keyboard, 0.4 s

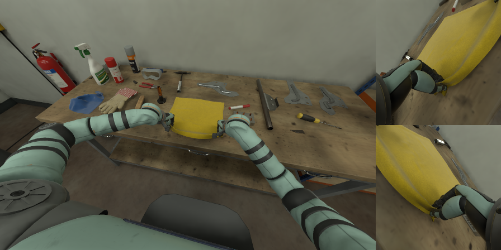R 159 533 377, 0 100 0, -5 0 100, 0, tips 12 30 105, 18 42 106, 3 42 105. L -99 533 426, 0 100 0, -45 0 -89, 0, tips 13 -31 106, 18 -43 106, 6 -43 106. Base. Head 12 48. Camera 702, -1 78 63, 100 1 0

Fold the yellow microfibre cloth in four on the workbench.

R> a2 r19 s6 L> a2 r20 s7
